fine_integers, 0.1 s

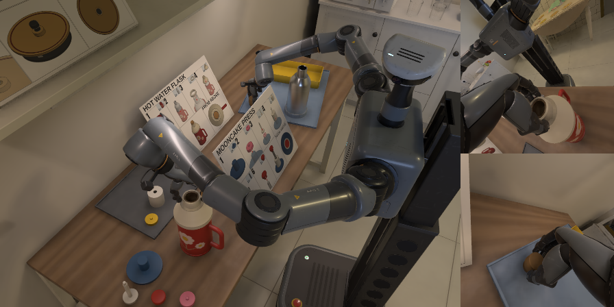R 557 -491 44, 0 0 -100, 47 -88 0, 37, tips 17 19 124, 26 72 125, 6 71 125, -14 42 57. L 523 271 243, 0 0 -100, 87 50 0, 51, tips 17 -13 124, 27 -80 125, 6 -80 125, -13 -40 67. Base. Camera 212 836 1055, 23 -67 -71, -95 -33 0
55666,-49078,4416,-30449,-7683,11,3653,1654,1888,12356,2582,7237,12550,560,7143,12531,-1352,4248,5661,52310,27142,24306,-15731,-27180,9,5091,1699,-1293,12355,2659,-8028,12478,560,-8040,12466,-1309,-4016,6701,0,0,0

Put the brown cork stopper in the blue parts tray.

55673,-49128,4440,-30447,-7681,6,4754,1654,1188,12256,2682,8037,12450,560,7943,12431,-1352,4148,6061,52327,27135,23693,-15849,-27109,9,3010,1699,-2293,12355,2559,-7028,12478,560,-7040,12466,-1311,-4015,6711,6,1,-3
